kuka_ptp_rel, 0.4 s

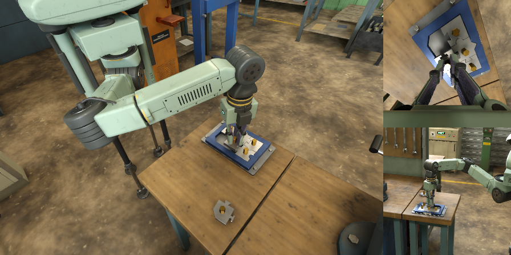R joints 37 103 -75 106 -74 101 -86, 668 138 57, 0 0 -100, 38 92 0, 12. Torso joints 580. Base. Camera 924 -182 523, -58 38 -72, 60 80 -7

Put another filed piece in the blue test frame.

PTP_REL {A1 0.06, A2 -0.21, A3 -0.25, A4 0.16, A5 -0.25, A6 -0.20, A7 -0.01}
GRIP(7.1)
